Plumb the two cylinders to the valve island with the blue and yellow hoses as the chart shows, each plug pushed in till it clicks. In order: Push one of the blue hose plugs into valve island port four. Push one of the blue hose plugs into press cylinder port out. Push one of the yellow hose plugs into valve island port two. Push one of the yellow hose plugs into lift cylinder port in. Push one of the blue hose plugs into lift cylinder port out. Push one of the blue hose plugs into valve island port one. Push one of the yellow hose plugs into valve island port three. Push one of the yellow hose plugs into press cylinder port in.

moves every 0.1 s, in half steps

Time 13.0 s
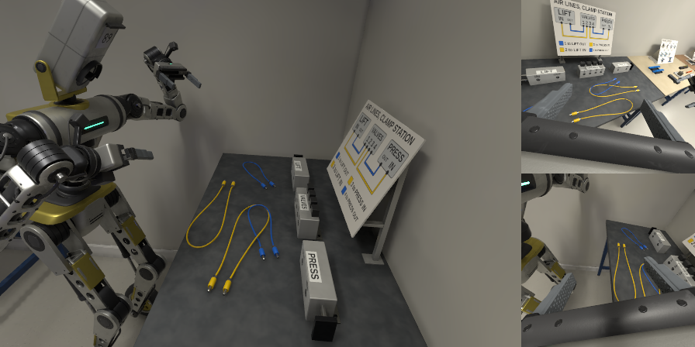C527 R418573408521542588591459498110e357601345 L433543513570538440437492422110e401584582

hold
hold
R504502499499502498500
R512502498498504492500
R522504497494506487500
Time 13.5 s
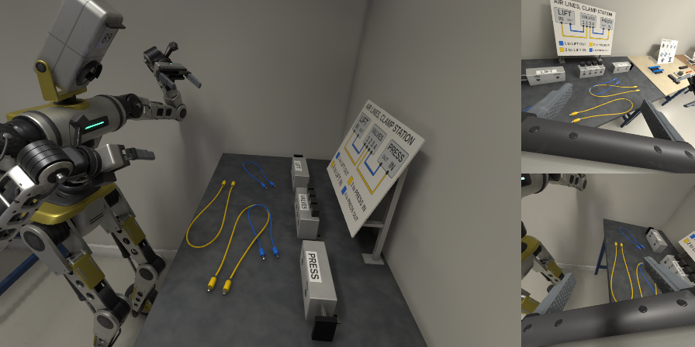C527 R420573408525542587589455496110e357601345 L433543513570538440437492422110e401584582

R528506495493508483500
R535506491492510480500e495498497
R543508489488512474500e494496495
R550506484484514469500e497496497
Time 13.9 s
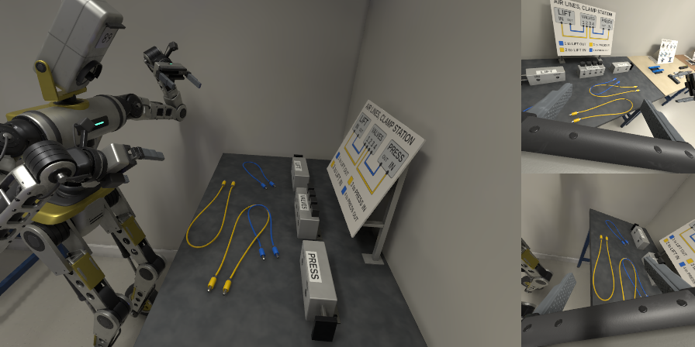C527 R429575406539543581580440494110e357600345 L433543513570538440437492422110e401584582

R555506481482516464500e498500501
R559504475477518459500e496500499
R562500470472518456500e494498495
R563494466468518451500e497496497
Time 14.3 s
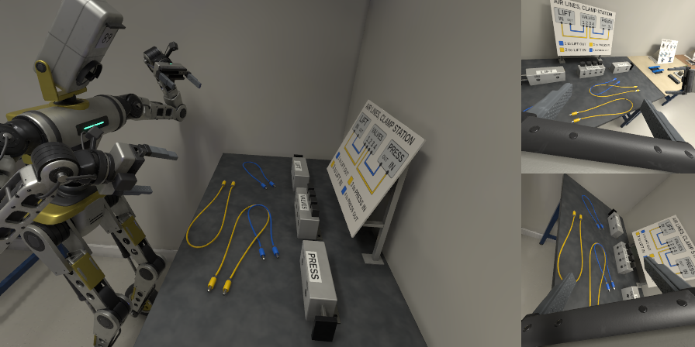C527 R442575400562541567556417499110e357600345 L433543513570538440437492422110e401584582

R561490462462516447500e496500499
R560484458455516443500e496498499
R557474455450518440500e495498497
R551466457443518438500e495498497
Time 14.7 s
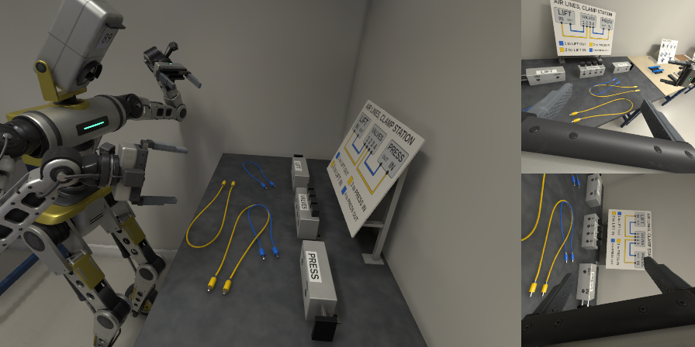C527 R453572392582531548523405522110e356600344 L433543513570538440437492422110e401584582

R544456459437516438500e495498497
R533448465432516436500e496498499
R523440472425516435500e495500497
R513434481421514435500e495498497
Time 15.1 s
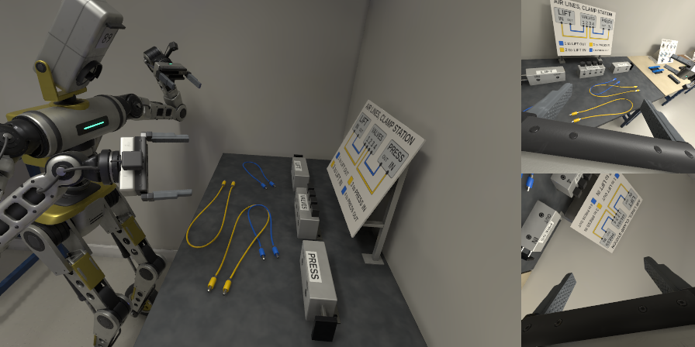C527 R461559384597502526482435573110e355599344 L433543513570538440437492422110e401585582

R503428491418514431500e495498497
R492426502413516431500e495498497
R480424517411516431500e497498499
R470428530411516429500e497498499
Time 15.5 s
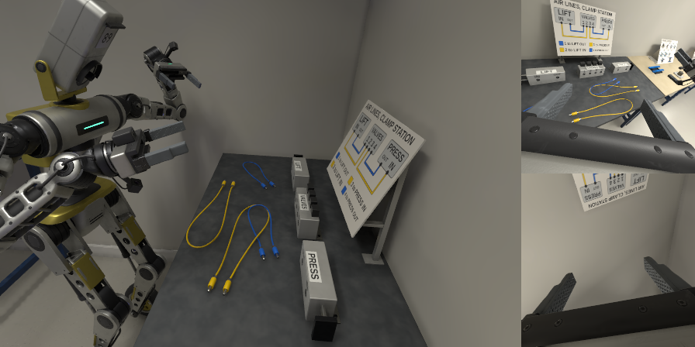C527 R460544385593472524474497596110e355598343 L433543513570538440437492422110e401584582

R461438542410514428500
R454450554408512428500
R448466562408510428500
R448490569407508431500
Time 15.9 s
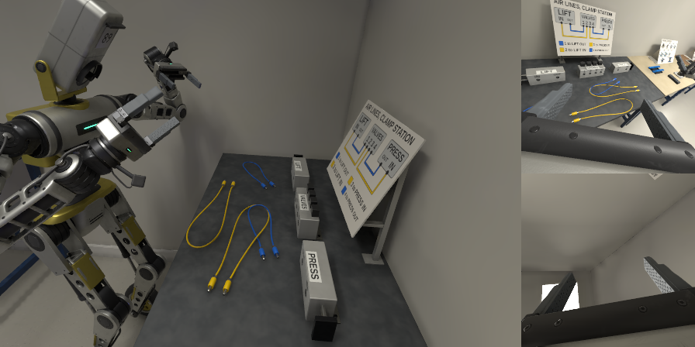C527 R450533396573449546502568573110e354597342 L433543513570538440437492422110e401584582

R453516569406506435500e499494496
R456540566407502439500
R464564559407498445500
R473584546409496449500e501490496
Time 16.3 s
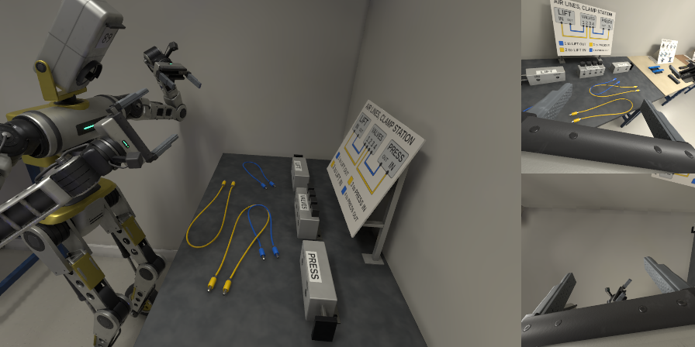C527 R440543412550469581547588505110e354594341 L433543513570538440437492422110e401584582

R480598529411496457500e501494497
R489606512413494464500e501490496
R494610494417492469500e501490496
R497610478421492475500e501492497
